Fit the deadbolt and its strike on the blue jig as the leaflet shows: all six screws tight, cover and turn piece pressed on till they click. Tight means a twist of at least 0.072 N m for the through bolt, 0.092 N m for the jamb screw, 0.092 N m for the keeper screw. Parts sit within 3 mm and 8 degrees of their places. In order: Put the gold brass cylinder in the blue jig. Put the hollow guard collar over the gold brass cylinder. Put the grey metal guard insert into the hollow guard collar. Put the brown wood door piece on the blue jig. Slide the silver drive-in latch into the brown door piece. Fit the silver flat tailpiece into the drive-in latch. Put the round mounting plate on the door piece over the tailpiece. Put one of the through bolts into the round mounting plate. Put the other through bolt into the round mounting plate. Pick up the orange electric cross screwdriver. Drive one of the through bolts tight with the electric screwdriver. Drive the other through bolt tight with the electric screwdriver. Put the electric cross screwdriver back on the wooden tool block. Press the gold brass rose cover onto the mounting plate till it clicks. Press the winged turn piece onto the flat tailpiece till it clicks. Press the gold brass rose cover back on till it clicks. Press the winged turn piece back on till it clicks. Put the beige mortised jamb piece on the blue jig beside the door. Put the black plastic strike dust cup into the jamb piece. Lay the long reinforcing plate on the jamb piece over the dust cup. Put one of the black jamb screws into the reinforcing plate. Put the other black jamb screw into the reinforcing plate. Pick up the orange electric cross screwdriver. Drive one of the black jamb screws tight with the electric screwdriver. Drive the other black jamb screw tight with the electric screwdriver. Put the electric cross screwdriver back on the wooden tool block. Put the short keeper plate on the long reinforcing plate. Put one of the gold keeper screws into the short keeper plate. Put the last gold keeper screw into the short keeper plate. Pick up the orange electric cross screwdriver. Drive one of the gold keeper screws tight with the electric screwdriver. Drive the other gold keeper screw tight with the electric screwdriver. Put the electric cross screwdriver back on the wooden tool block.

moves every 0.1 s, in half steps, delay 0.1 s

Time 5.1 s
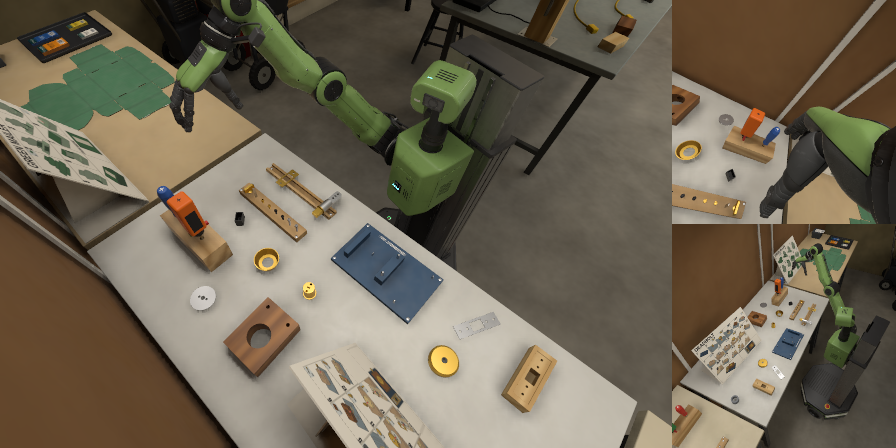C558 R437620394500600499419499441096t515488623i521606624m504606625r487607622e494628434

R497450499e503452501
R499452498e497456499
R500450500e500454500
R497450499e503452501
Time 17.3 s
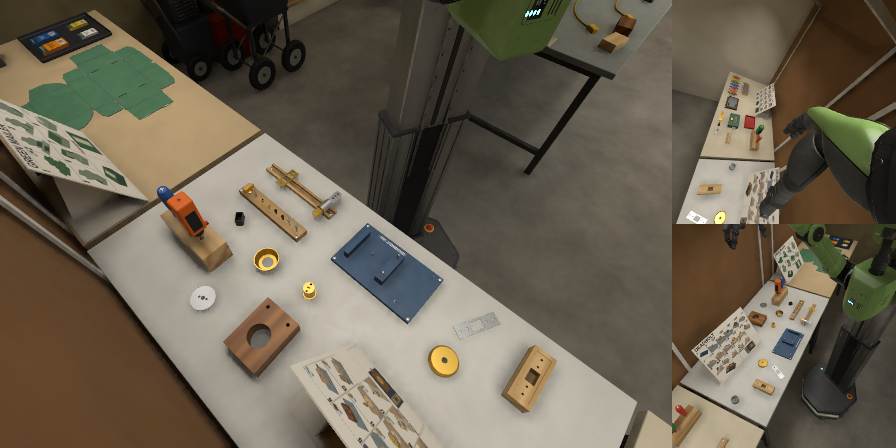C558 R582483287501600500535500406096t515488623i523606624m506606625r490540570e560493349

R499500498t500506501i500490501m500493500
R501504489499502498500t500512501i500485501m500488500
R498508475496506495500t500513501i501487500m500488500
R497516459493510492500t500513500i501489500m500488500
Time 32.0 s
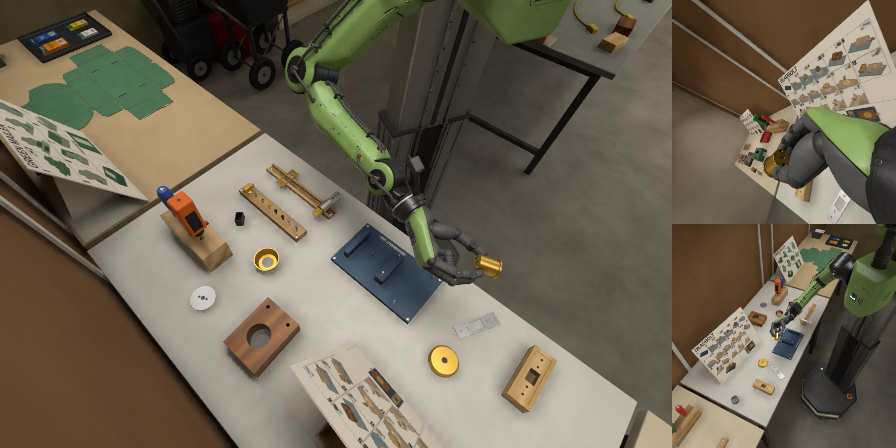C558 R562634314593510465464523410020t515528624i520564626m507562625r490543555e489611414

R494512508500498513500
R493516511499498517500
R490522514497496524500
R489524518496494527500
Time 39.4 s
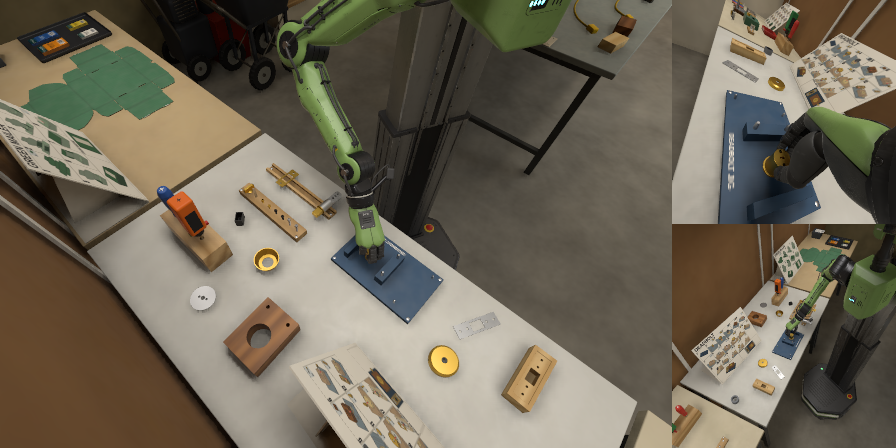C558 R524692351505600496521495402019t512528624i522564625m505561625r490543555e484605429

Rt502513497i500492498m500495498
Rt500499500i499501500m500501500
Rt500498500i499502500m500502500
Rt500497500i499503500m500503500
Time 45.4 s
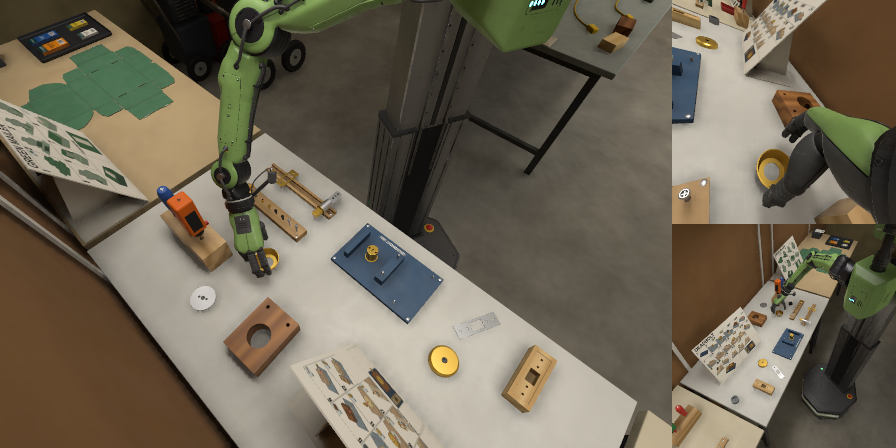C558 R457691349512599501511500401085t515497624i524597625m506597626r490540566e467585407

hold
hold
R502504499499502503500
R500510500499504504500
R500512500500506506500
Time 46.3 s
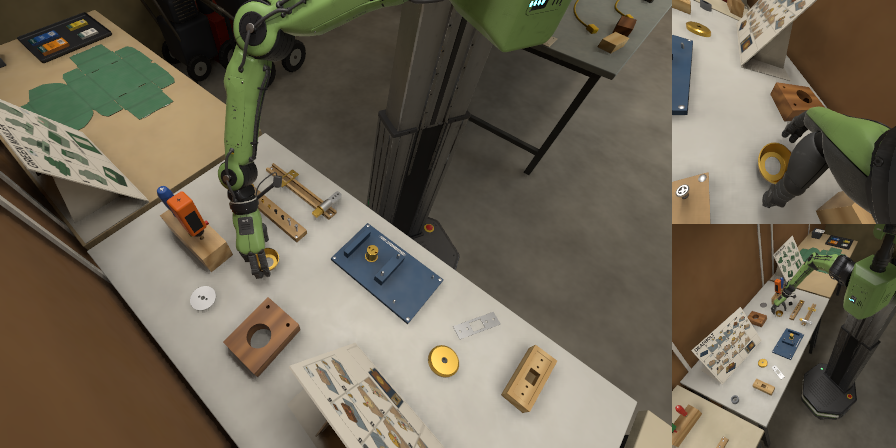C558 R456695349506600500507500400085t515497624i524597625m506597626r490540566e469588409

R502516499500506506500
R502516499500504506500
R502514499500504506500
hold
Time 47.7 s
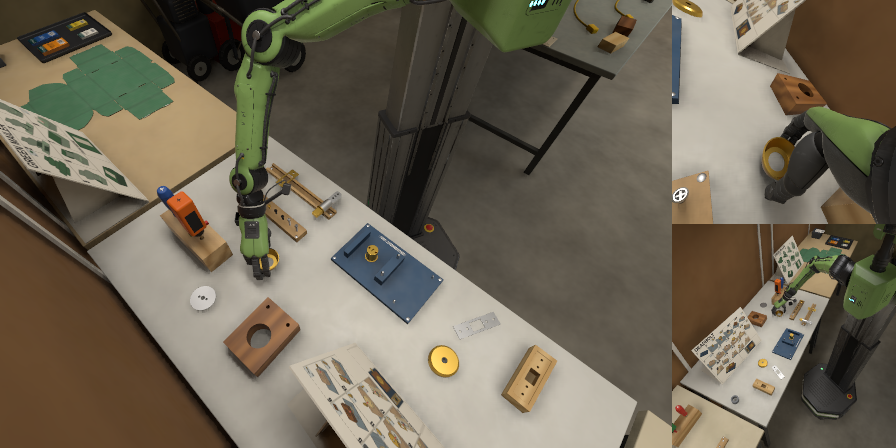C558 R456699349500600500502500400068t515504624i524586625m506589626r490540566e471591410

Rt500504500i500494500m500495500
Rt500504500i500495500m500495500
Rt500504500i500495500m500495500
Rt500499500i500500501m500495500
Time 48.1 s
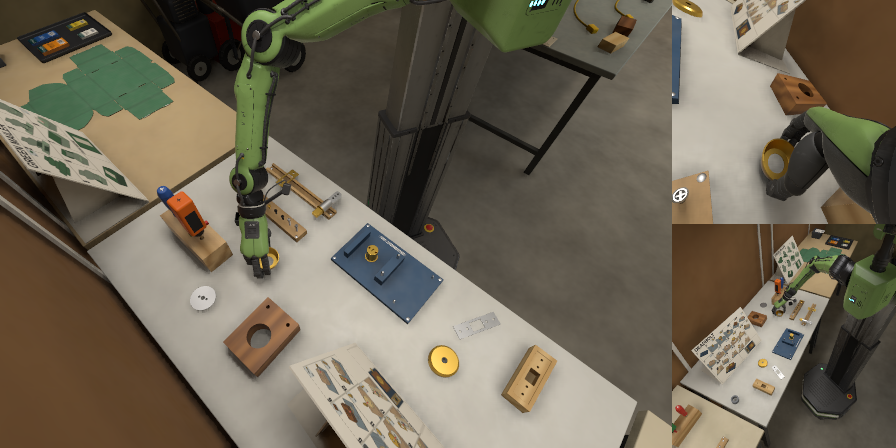C558 R456699349500600500502500400058t515508624i524580625m506583626r490540566e471591410

Rt500499500m500494500
Rm501494500
Rt500504500i500498499m500498499
Rt500512500i500495499m500497499r500501498
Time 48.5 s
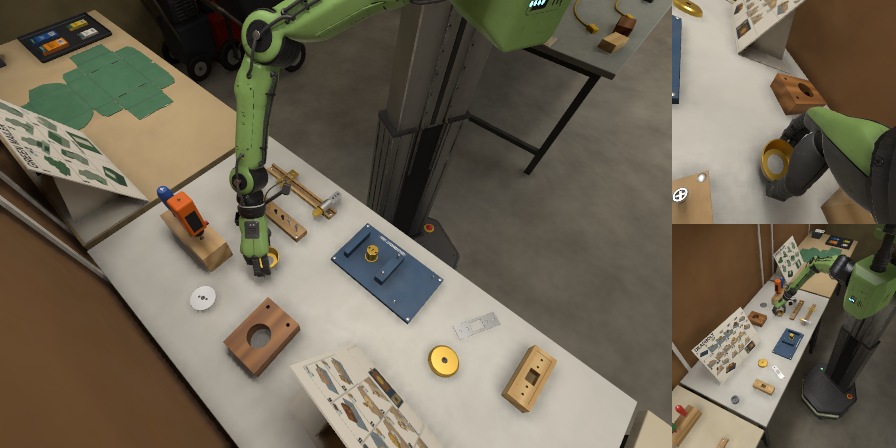C558 R456699349500600500502500400057t515507624i524581626m506578626r490540566e471591410

Rt501519499i499493499m500494498r500500497
Rt501518498i499492499m500492498r500500497
R500494500t501518498i499490499m500490498r500500497
R502486499502498499500i499489499m500489498r500500497
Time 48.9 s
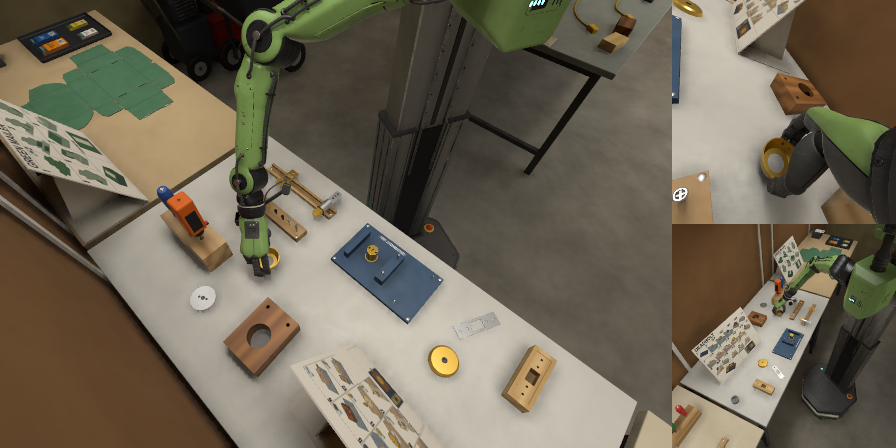C558 R456699349500600500502500400052t515511624i524579625m506578625r490540562e470591410

R510484497504498499500r500500497
R520486491503498497500r500501497
R536490487501498497500
R551494482m500491497r500501497
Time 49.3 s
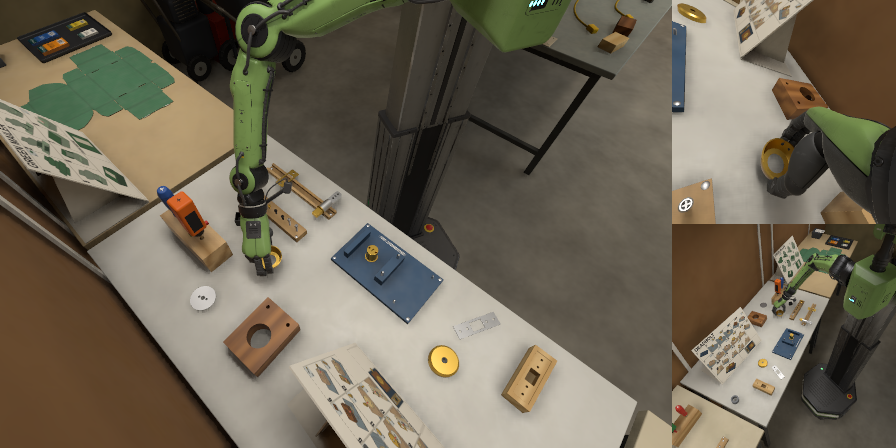C558 R459696348502600502503502400052t515511624i524578626m506577626r490541559e469588409

R565494479500496500500
R573490479500494500500
R577484478500494500500r500501499
R578480482500494500500
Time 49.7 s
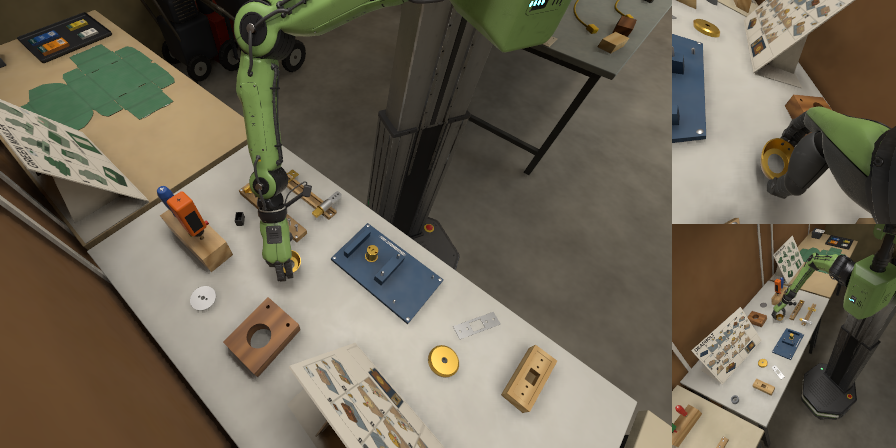C558 R475694343501600502507502400052t515511624i524578626m506577625r490542556e468587408

R579478485501494502500
R579476492499492503500
R579476498499492503500
R576474503499492503500
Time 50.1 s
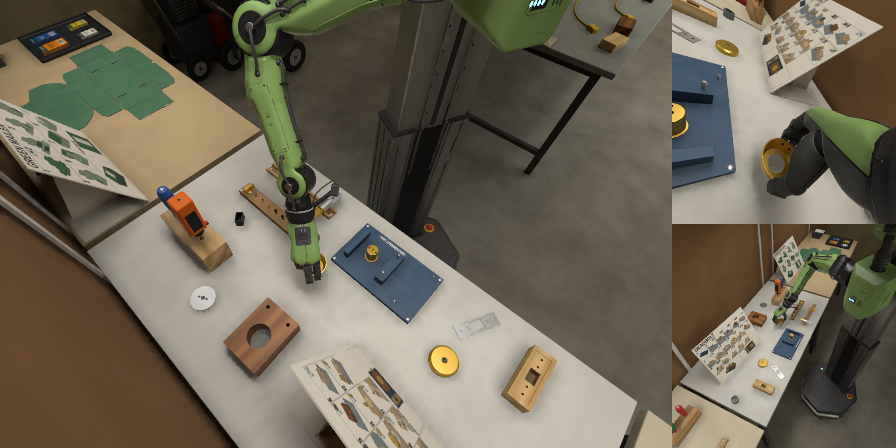C558 R489690341500600502511502401052t515511624i524578626m506577625r490543556e468586408

R574474510501492502500
R574476516501492502500
R572478521500492500500
R573480525500492500500
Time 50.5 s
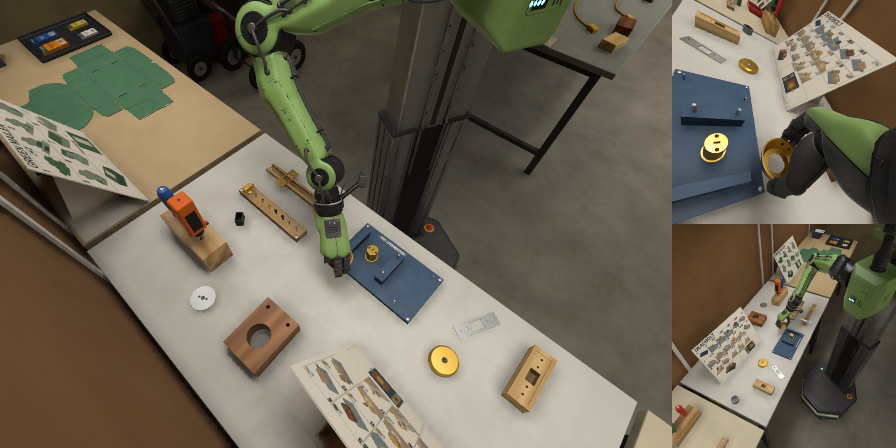C558 R505686343498600502517503401052t515511624i524578626m506577625r490543556e469587410

R570484528499494498500
R565490528499496496500
R554498525499496496500
R545506522499498496500
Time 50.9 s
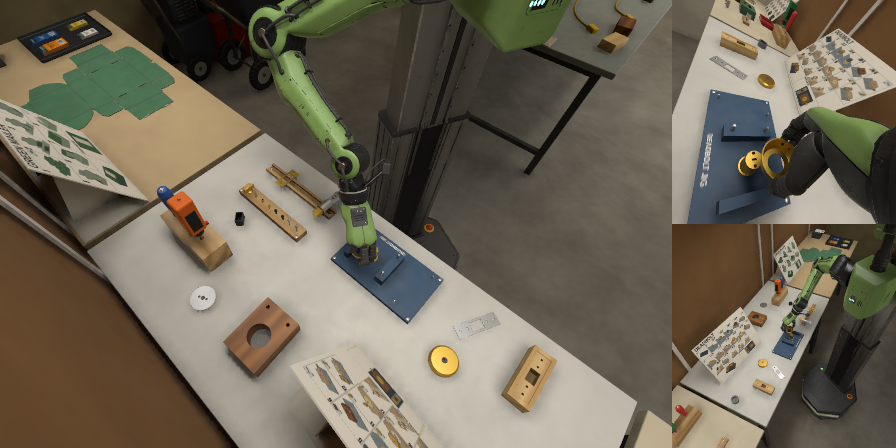C558 R519683349499600501521501402052t515511624i524578626m506577625r490543556e472593418

R530512516
R518516509499500498500
R508514506
hold
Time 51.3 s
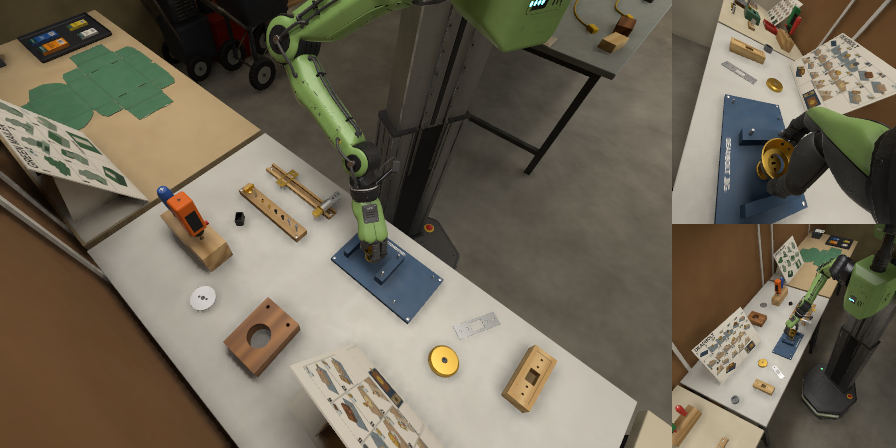C558 R524686352500600500521500402052t515511624i524578626m506577625r490543556e480601426

R500502500500500500500
hold
hold
R500500500t500515499i500492499m499493499r500501500
R499500498499500498500t500513499i500493499
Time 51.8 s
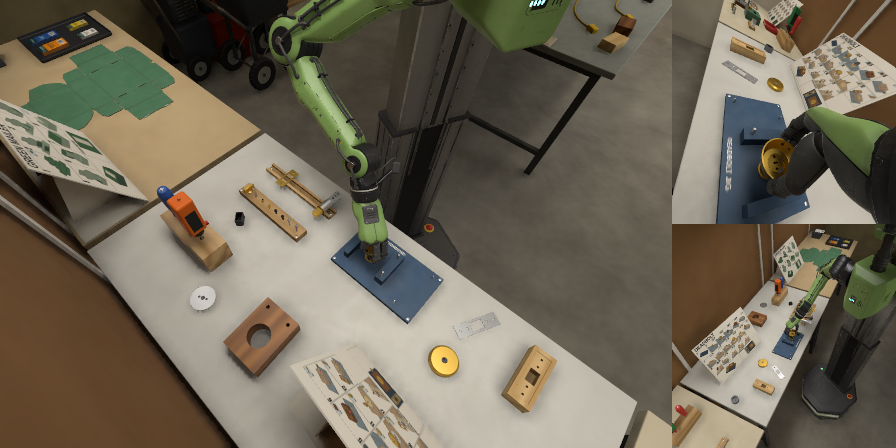C558 R524686352500600500521500402052t515511624i524578626m506577625r490543556e480602427

R499502496499502496500t500512499m500494499
R497502497499502496500t500511499i499494499
R499502496499500496500m500494499
R499502498499500496500t500510499m500495499
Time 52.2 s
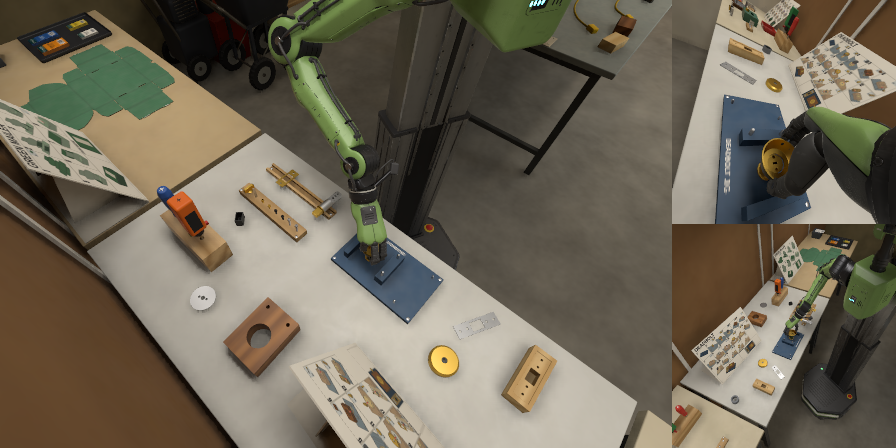C558 R524687351502600499520499402053t515510624i524578625m506577625r490543556e480601426

hold
R500500500i500495500
Rt501510500
hold
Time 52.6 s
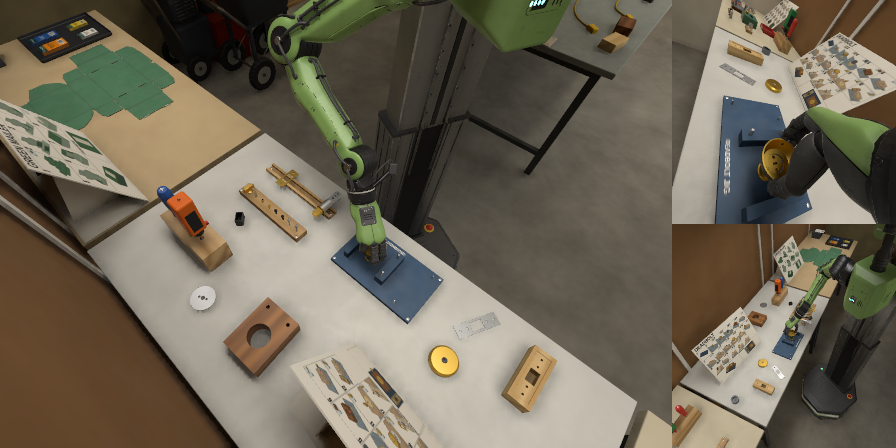C558 R524687351504600499520498402053t515510624i524579626m506578626r490543556e480601426

hold
R500506500
R500512500e500512500
R502514499
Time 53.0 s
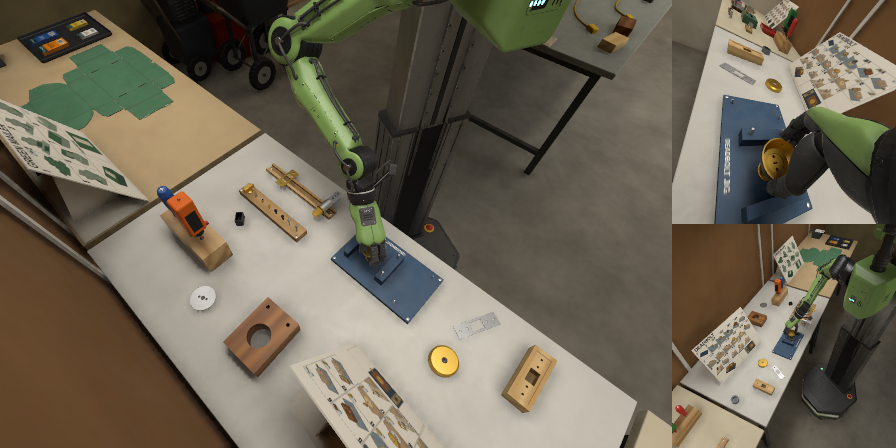C558 R524688351504600498520498402053t515510624i524579626m506578626r490543556e480602426

hold
hold
hold
hold
R500506500e495506497
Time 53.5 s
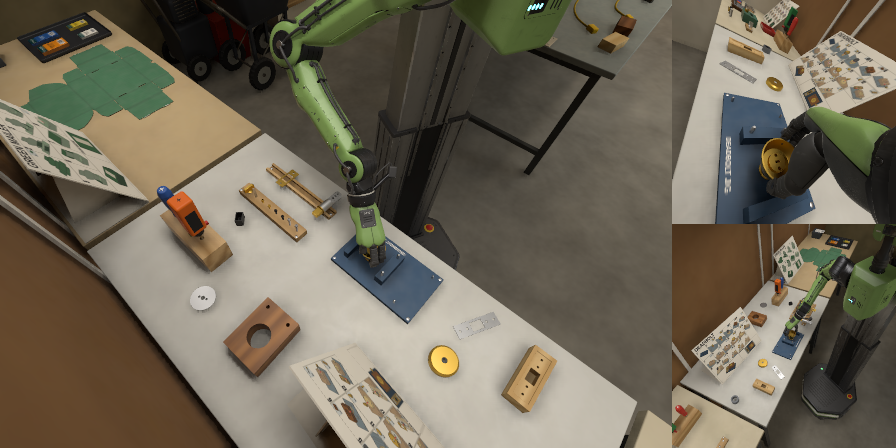C558 R524689351504600498520498402053t515510624i524579626m506578626r490543556e480603426

R500520500e495518497
R500530500e497530499
R500530500e499530498
R500518500
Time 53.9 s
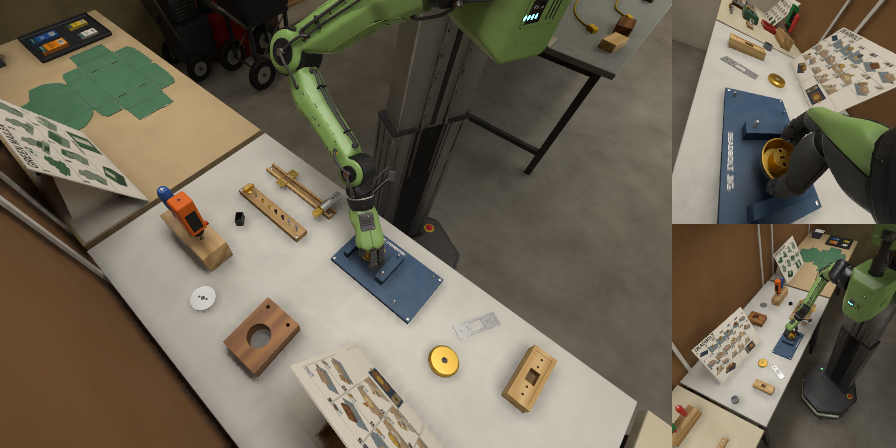C558 R524694351504600498520498402053t515510624i524579626m506578626r490543556e480607426

hold
hold
hold
Rt499497500i500503500m500503500
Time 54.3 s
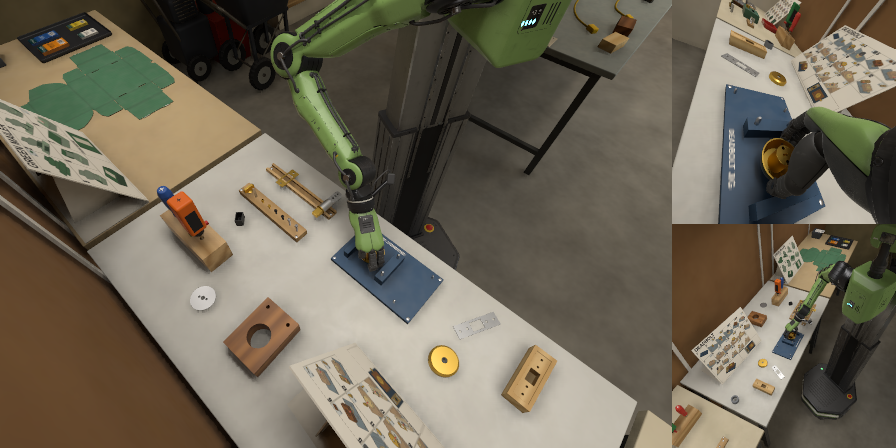C558 R524695351504600498520498402053t515510624i524579626m506578626r490543556e480609426

Rt498492499i500504500m500504500
Rt498491499i500504500
Rt498491499i500504500m501504500
Rm500504500
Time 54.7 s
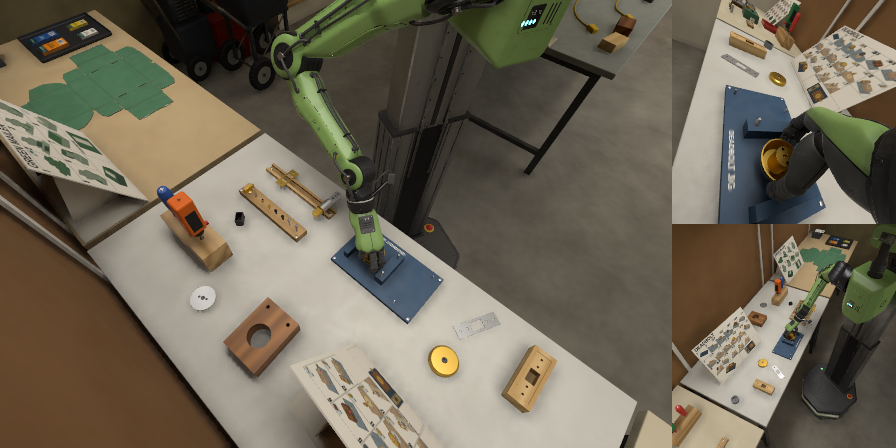C558 R524695350504600498520498402061t515507624i524583626m506582626r490543556e480609426

Rt497492499i500501500
Ri501501500
hold
Rt497494499i502502500
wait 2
R499496504i501503500
R498490507502498499500
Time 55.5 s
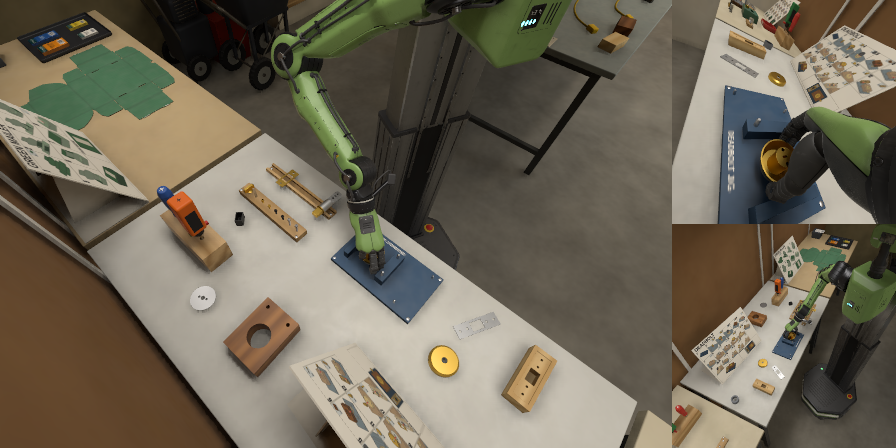C558 R524695350504600498519498402062t515506624i525583626m506585626r490543556e480609426

R498480507
R497472503504498501500i499499500
R497466503504498501500t496494499
R497464503504498501500
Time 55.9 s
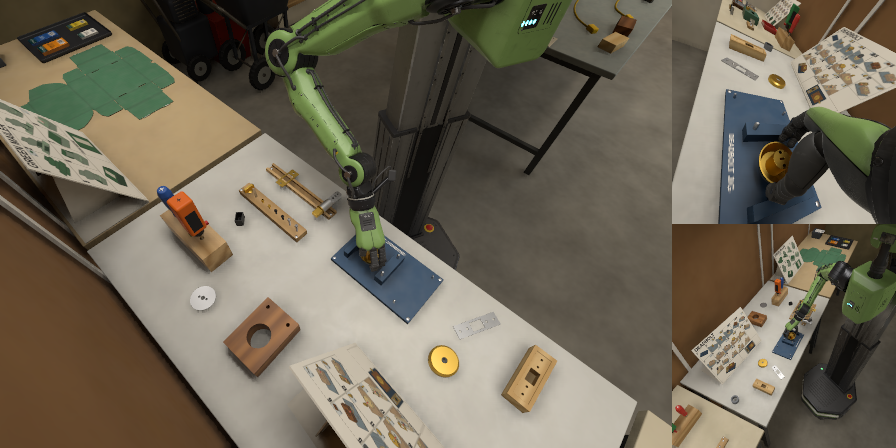C558 R524692351504600500520499402066t514504624i526585626m506585626r490543556e477606424

R498470501504500501500i498500500m499501500
R499480498504500501500i498501500
R500490500m498501500
R500496500i498501500m499500500
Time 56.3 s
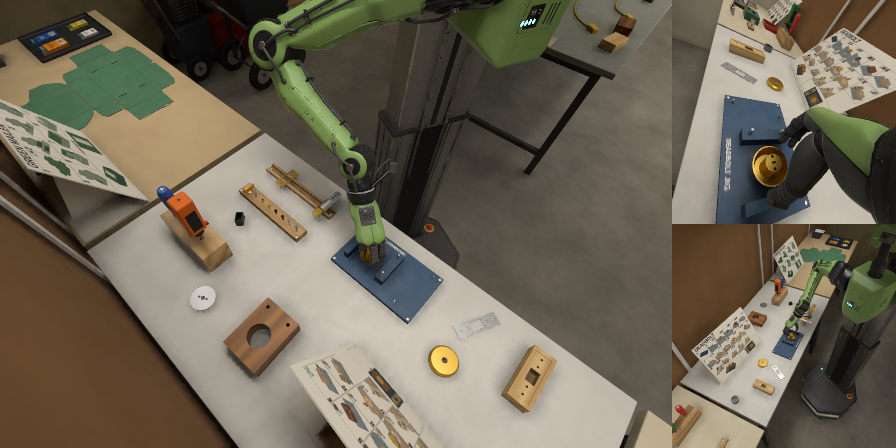C558 R523685351504600503521502402070t511500623i523585626m505586626r490543556e471598417

hold
hold
hold
hold
R502500499
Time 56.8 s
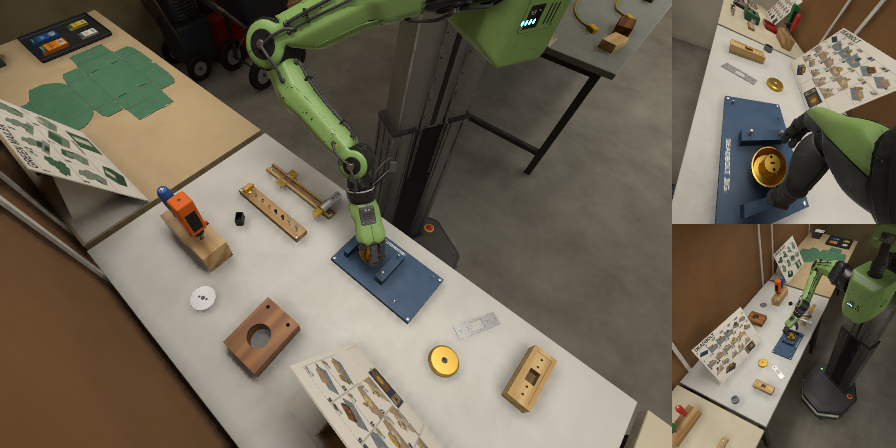C558 R523685351504600503521502402070t511500623i521585626m504586626r490543556e470598417

hold
hold
B501500500
B508500500
B521500500
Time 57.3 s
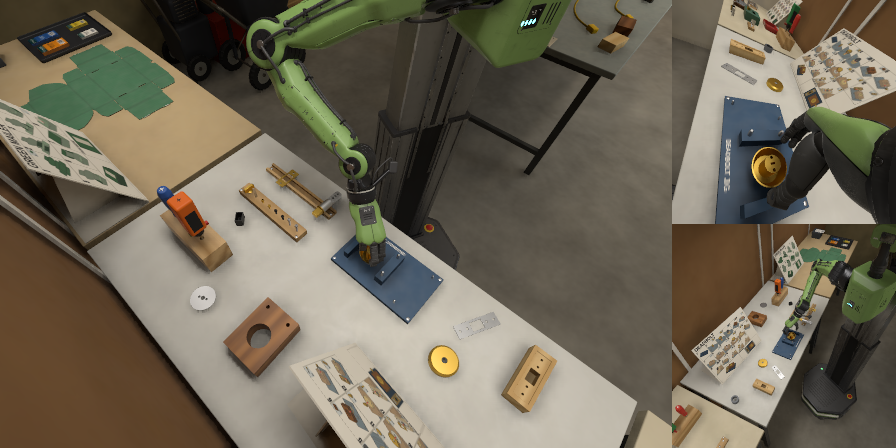C558 R524685351504600503521502402070t511500623i521585626m504586626r490543556e471598417

B536500500
B548500500
B557500500
B562500500
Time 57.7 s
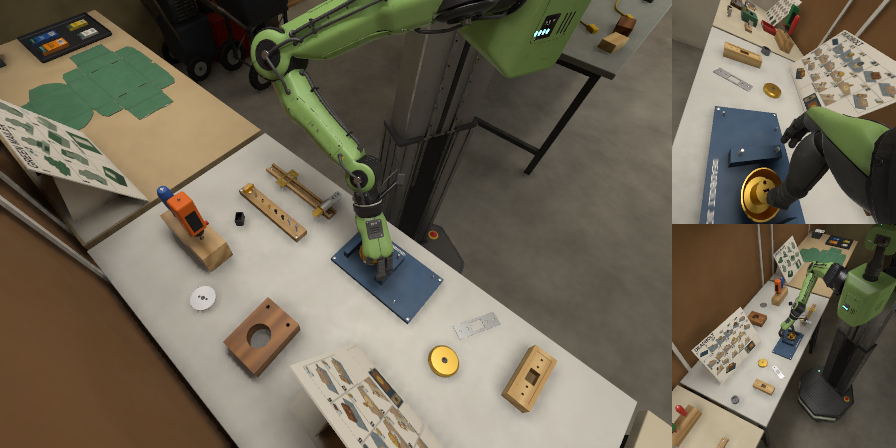C558 R528685339504600503521502402070t511500623i521585626m504586626r490543556e475598405

B562500500
B557500500
R501500502 B547500500
B535500500
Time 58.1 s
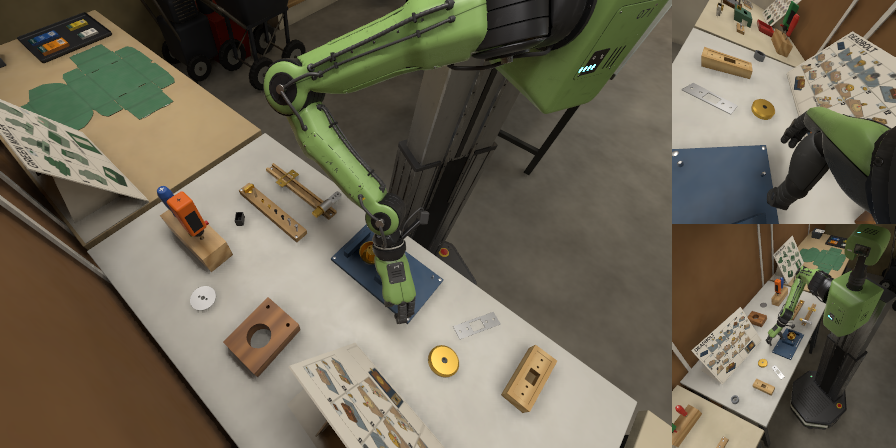C558 R537685315504600503521503402070t511500623i521585626m504586626r490543556e484598381

B521500500
hold
hold
hold
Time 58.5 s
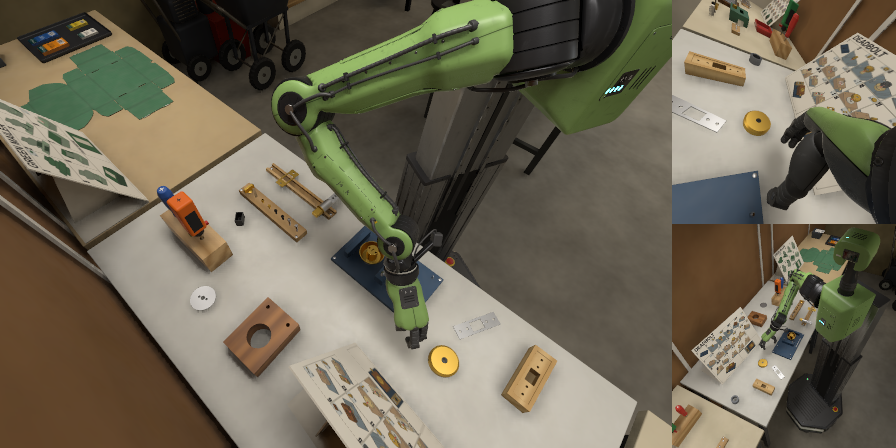C558 R540685305504600504521503402070t511500623i521585626m504586626r490543556e487598371

hold
hold
R508500491497500499500t504505502i502503500m502503500r500495508
R512498486495502497500
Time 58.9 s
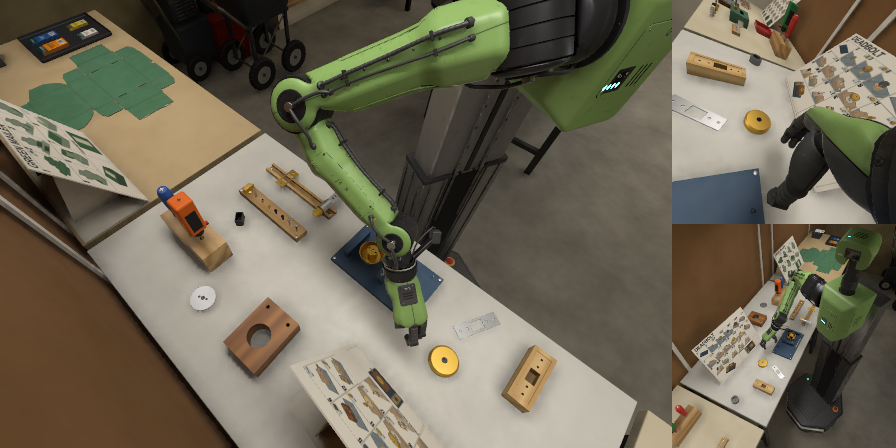C558 R540685306504600503521502402070t511500623i521585626m504586626r490543556e488599372

R522496478491502497500t503504501r500497507
R531494467487504493500r500501504
R542494455485504492500
R552494446483506493500
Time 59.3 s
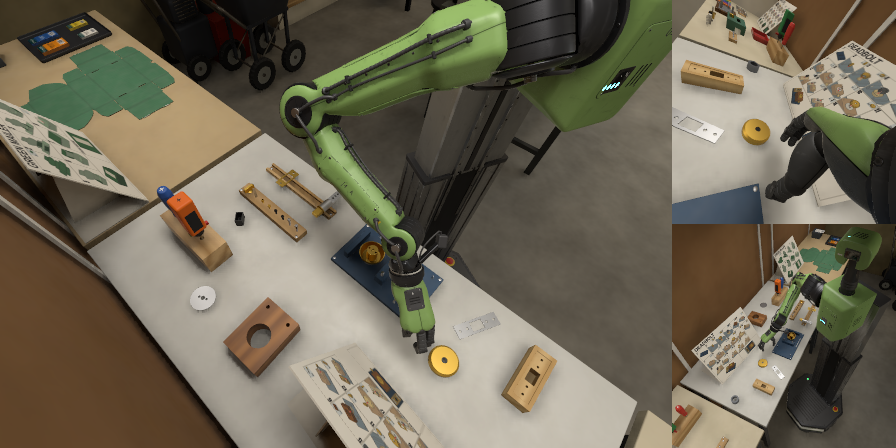C558 R546684300508600496519495402068t515505624i523588626m506588625r490539565e493607375

R558496438482506495500
R564498429482506495500
R567498426484506497500
R570498423486504496500
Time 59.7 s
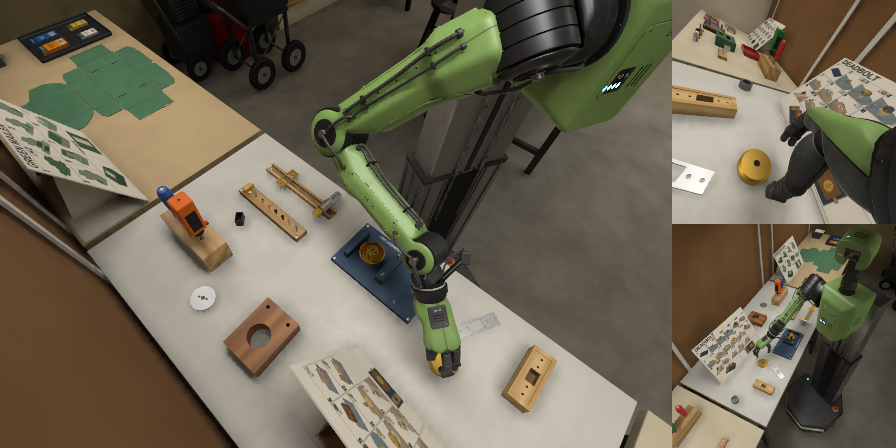C558 R558684286511598483514482403068t515505624i523588626m506588625r490540566e511626377

R573500425491502499500
R572502429494502500500
R572504431497500499500
R573506433500498500500
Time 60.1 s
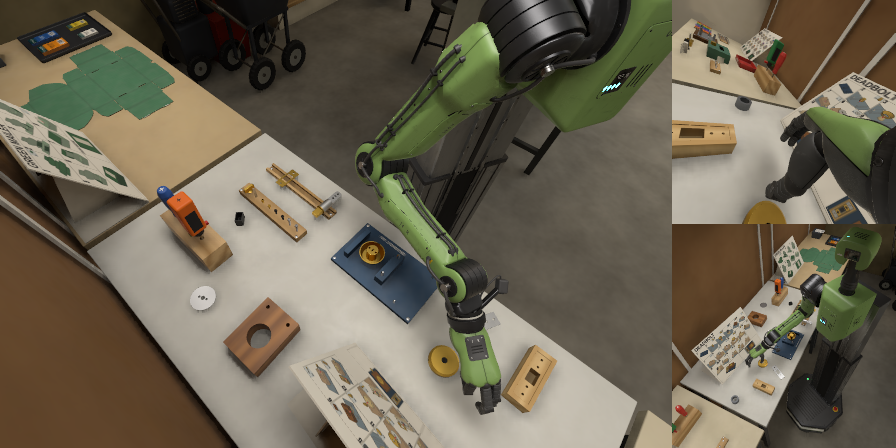C558 R573684271512597477512476404068t515505624i523588626m506588625r490540566e533639369

R576508434503496501500
R576508434505494503500
R578508435506492505500
R579508437508488506500
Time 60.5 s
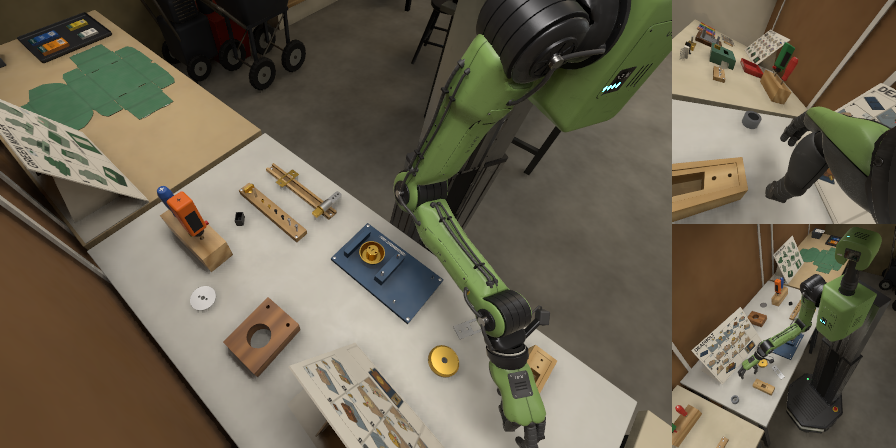C558 R589686257511597480516479404068t515505624i523588626m506588625r490540566e553644355

R576510434510488505500
R571512431513488507500
R562512432513488508500
R551510436514488510500
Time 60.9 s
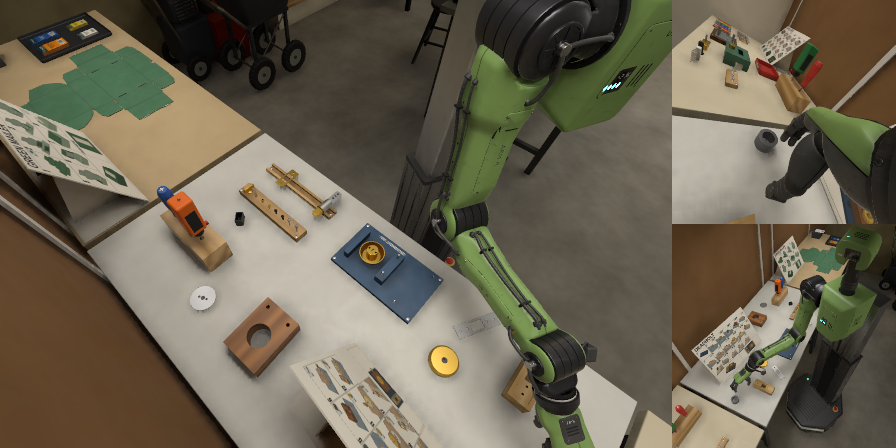C558 R603688245508599488524486404068t515505624i523588626m506588625r490540566e565643342

R536506447513490508500
R525504459511494509500
R512504471508496506500
R505502482506498505500
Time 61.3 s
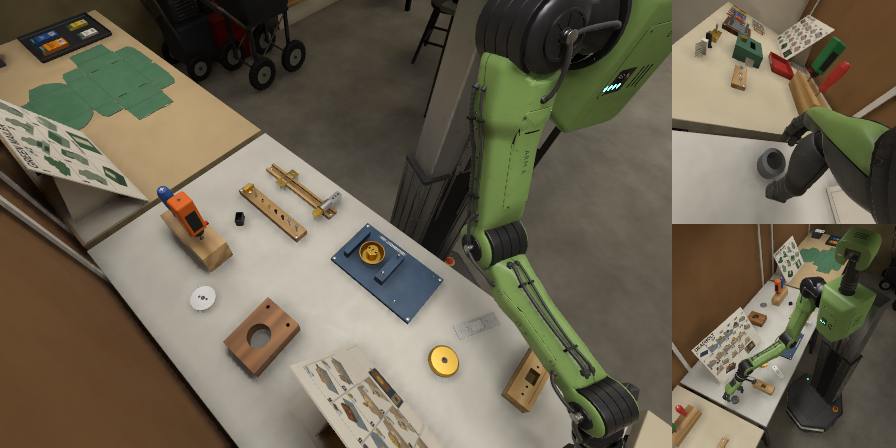C558 R611690234502600498531497405068t515505624i523588626m506588625r490540566e574637326

R499500492
hold
R500500500
hold
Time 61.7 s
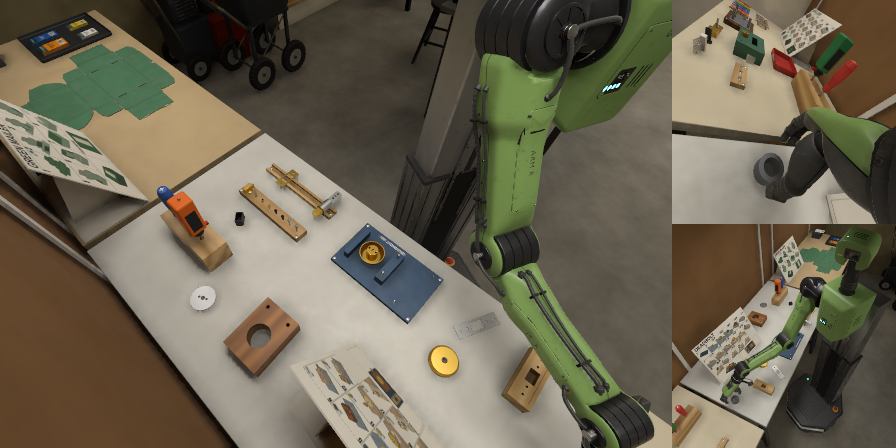C558 R611690232500600500532500405068t515505624i523588626m506588625r490540566e575635322

R500502500
R500510500
R498518501
R500526500
R500530500
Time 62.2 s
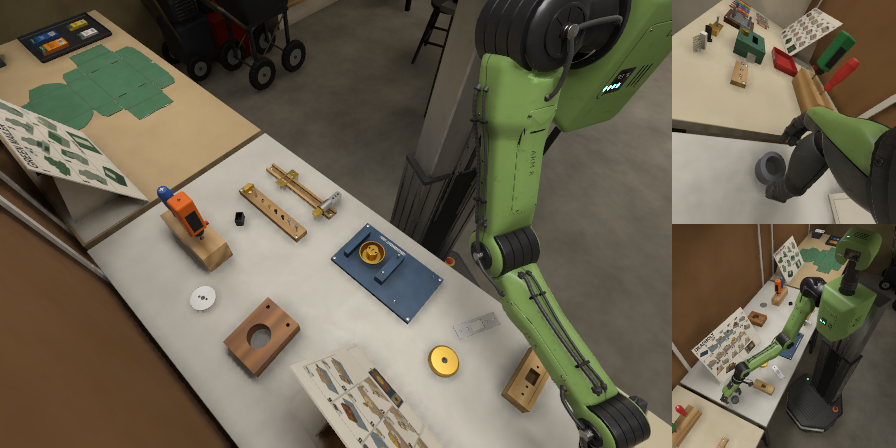C558 R611692232500600500532500405068t515505624i523588626m506588625r490540566e575635321

R500528500
R500522500
R500512500
hold
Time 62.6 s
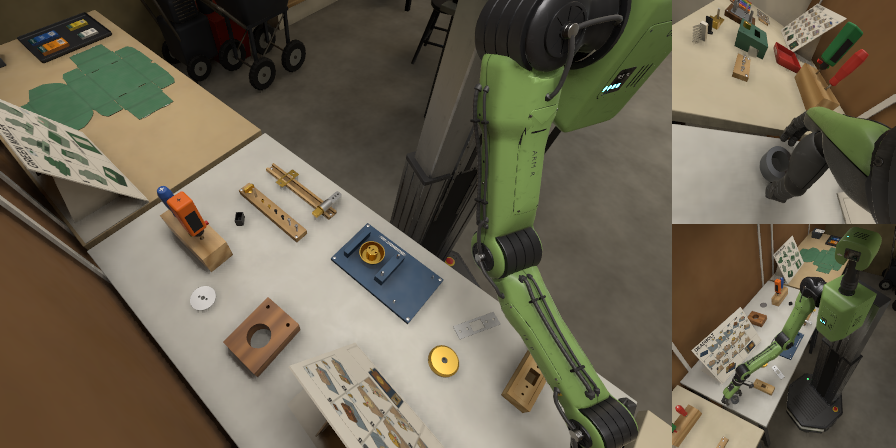C558 R611698232500600500532500405068t515505624i523588626m506588625r490540566e576634320

hold
hold
hold
R498500501
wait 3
Rt500505500i501498500m500495500
hold
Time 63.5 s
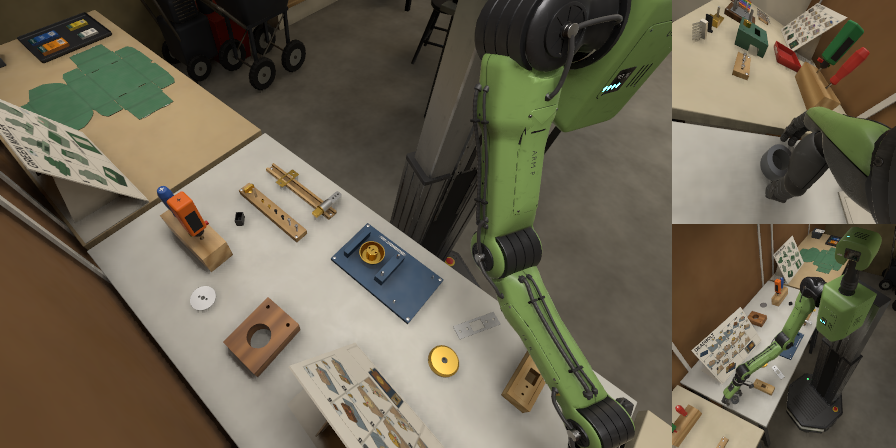C558 R611698232500600500532500405068t515505624i523588626m506588625r490540566e576634320

Rt500505500i500497500m500495500
Rt500504500i500497500m500495500
Rt500504500i500497500m500495500
Rt500504500i500497500m500495500
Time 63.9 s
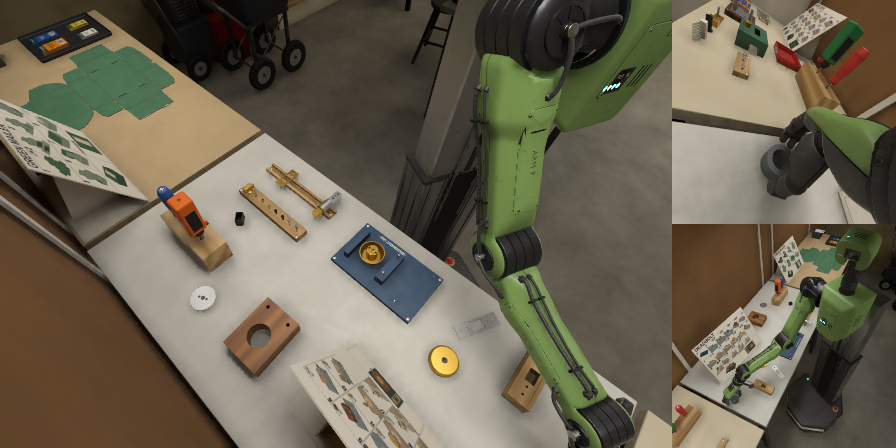C558 R611698232500600500532500405056t515511624i524584626m506581626r490540566e576634320

Rt500504500i500496500m500495500
Rt500504500i500496500m500495500
Rt500504500i500496500m500495500
Rt500499500i500494500m500494500
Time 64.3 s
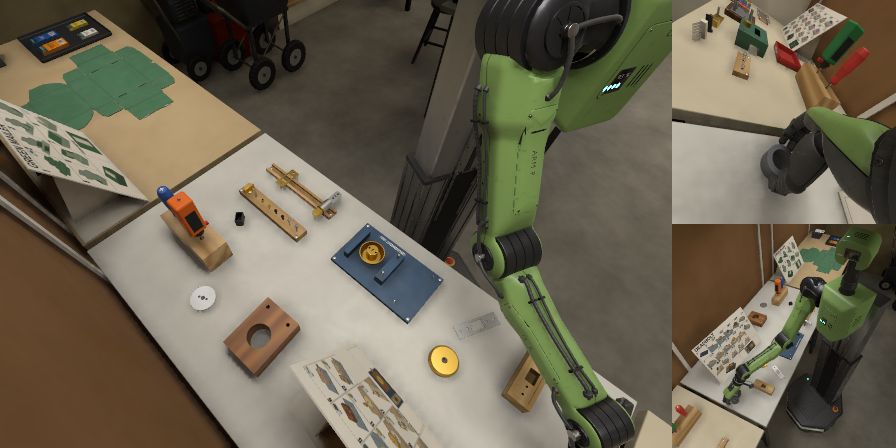C558 R611698232500600500532500405047t515515624i524580626m506575626r490540566e576634320

Ri500494500m500494500
Ri500493500m500494500
Ri500493500m500499500
Ri500493500
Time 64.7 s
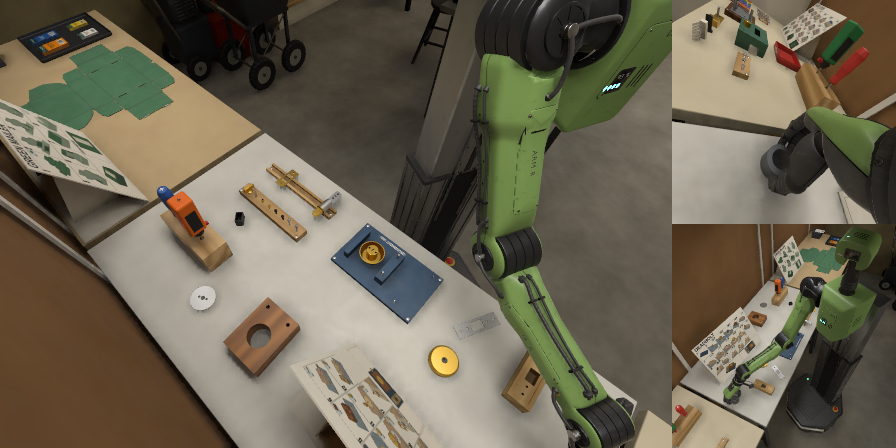C558 R611698232500600500532500405042t515514624i524573626m506569626r490540566e576634320

Rt500502500i500497499m500498499
Rt501507500i499497499m500496499r500500499
Rt501512499i499496499m500494499r500500497
Rt501514498i499494498m500494498
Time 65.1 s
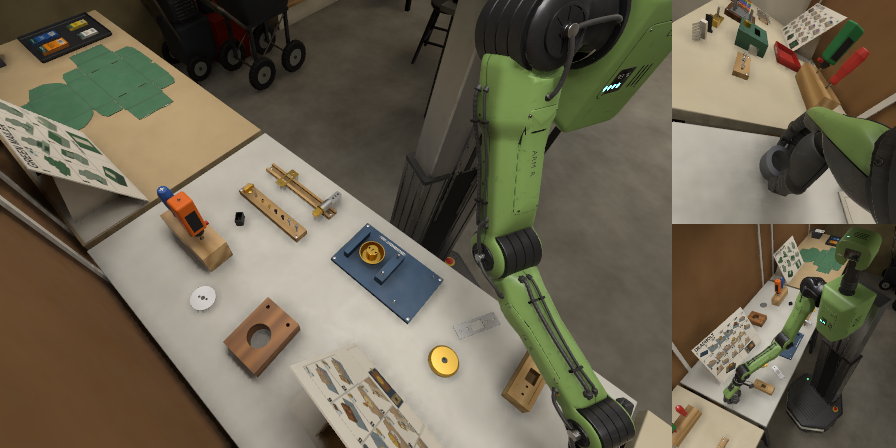C558 R611698232500600500532500405040t515514625i524570626m506568625r490540566e576634320

Rr500500497
R500494500t501509499i500495499m500496499r500500497
R501486502
R500478506r500500497
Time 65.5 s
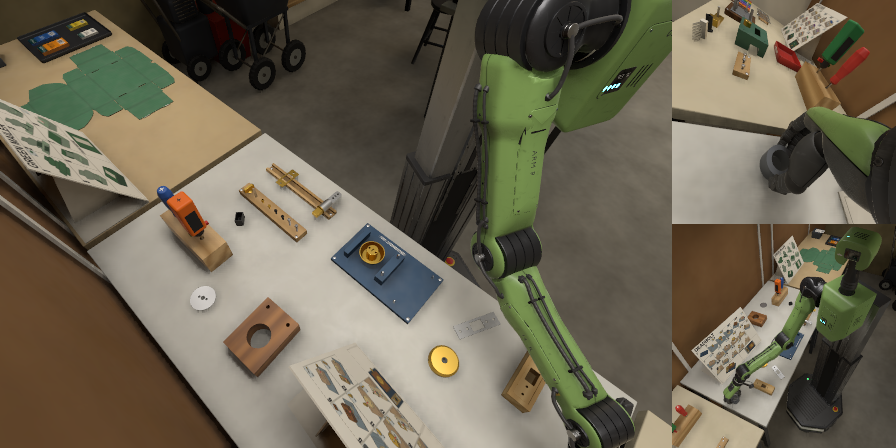C558 R611698232500600500532500405038t515515624i524570625m506567625r490540562e576634321

R499476515497500499500i499495499r500501497
R494476527495500497500
R485478540494502495500t500510499i499494499m500495498r500501498
R473480553494506495500t500512499r500501498
